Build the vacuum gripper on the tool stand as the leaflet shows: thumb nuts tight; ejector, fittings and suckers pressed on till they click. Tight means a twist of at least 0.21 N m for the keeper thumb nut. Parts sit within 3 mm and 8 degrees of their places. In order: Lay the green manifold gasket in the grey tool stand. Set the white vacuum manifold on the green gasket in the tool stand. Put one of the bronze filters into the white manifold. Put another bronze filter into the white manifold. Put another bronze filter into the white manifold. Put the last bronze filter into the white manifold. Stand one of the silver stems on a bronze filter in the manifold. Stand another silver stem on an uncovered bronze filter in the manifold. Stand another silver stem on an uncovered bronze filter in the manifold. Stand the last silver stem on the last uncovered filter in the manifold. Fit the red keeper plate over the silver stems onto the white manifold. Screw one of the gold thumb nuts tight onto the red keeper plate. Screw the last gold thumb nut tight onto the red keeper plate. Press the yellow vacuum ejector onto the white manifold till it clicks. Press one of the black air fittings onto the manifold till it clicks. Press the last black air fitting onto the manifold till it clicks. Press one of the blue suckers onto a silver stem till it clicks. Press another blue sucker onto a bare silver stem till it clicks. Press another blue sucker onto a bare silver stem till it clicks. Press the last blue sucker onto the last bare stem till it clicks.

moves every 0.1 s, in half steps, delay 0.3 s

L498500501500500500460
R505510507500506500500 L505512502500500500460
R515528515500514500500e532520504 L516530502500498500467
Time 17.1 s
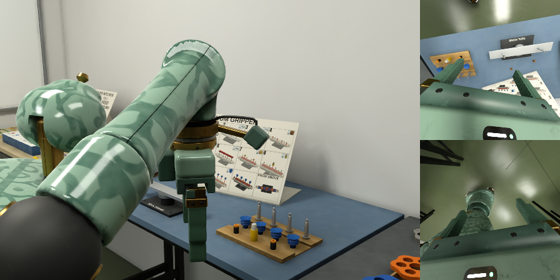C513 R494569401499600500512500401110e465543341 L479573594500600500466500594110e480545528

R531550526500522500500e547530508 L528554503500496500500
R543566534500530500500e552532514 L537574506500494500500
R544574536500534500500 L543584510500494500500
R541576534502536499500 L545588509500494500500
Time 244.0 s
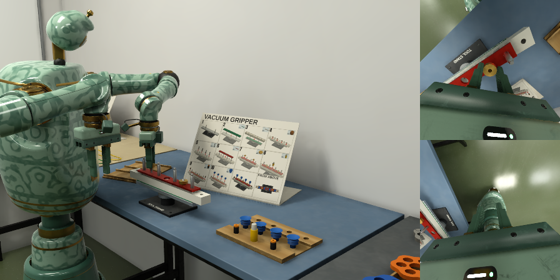C513 R427592548500600500429500429028e375548499 L447615647501600499511501599028e458549718

hold
L497500501
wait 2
L498502499500462500500
L498502499500422500500
L498502499499410502500
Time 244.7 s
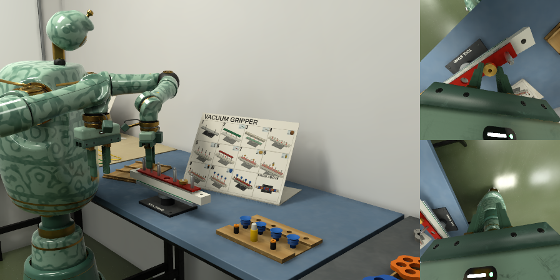C513 R427592548500600500429500429028e375548499 L447615647501600499511501599028e457549719

L497502501499416502500
L497504501500448500500e500494500
L497508501502484501500
L497510501
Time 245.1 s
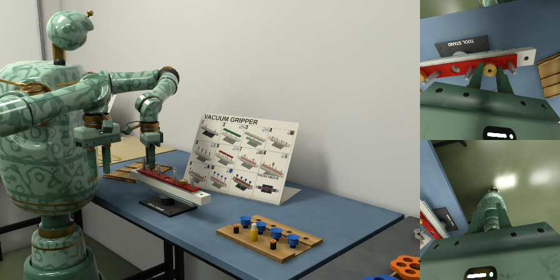C513 R427592548500600500429500429028e375548499 L447616646500600499458501591028e458545718

L497508501
L497504501
hold
hold
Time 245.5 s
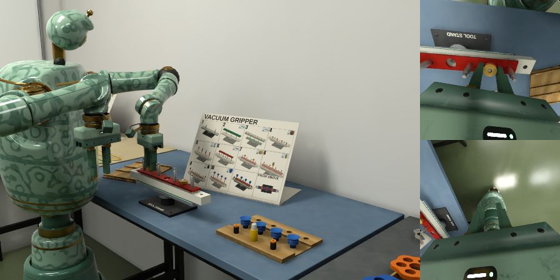C513 R427592548500600500429500429028e375548499 L447618647500600500444500583028e458545717

L497500501502546501500
L497500501501590503500
L497500501499604502500
L497500501500606500500e498534506
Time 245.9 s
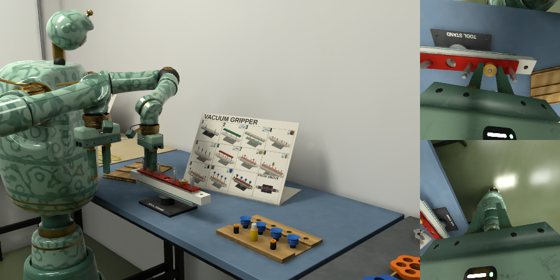C513 R427592548500600500429500429028e375548499 L447618647501600500448501586028e458546717

L497500501500606500500
L497500501499606502500
L498500499499604502500
L498500499500604500500e497534503
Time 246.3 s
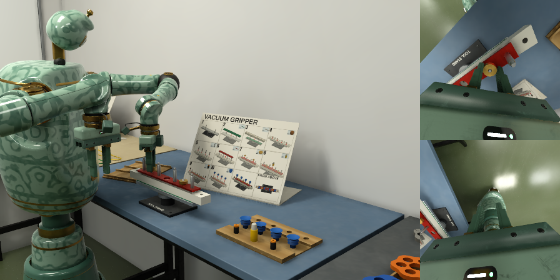C513 R427592548500600500429500429028e375548499 L447618647501600500524500597028e458551718

L498500499499606502500
L498500499499604502500
L498500499499604502500
L498500499499606502500e493534502
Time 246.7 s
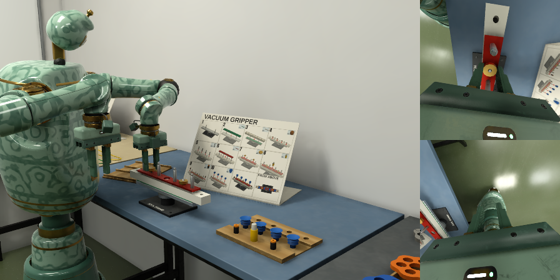C513 R427592548500600500429500429028e375548499 L447618647500600500587500550028e457557719

L496502499497606501500
L496502499497604501500
L496502499499604502500
L496502499499606502500e492536498
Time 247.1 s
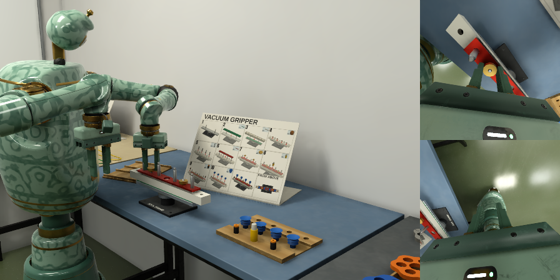C513 R427592548500600500429500429028e374548499 L447618647501600500596500472028e456563719

L496502501499604502500
L496502501499604502500
L494502500499606502500e489536494
L494502500501606503500
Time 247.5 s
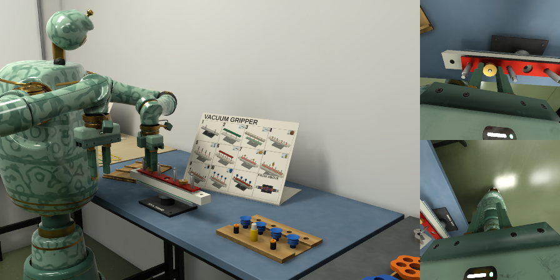C513 R427592548500600500429500429028e375548499 L447618647501600500547500412028e455570719

L494502500501604503500e487536494
L496502501501604503500
L496502501499606502500
L495502503499606502500e486536491
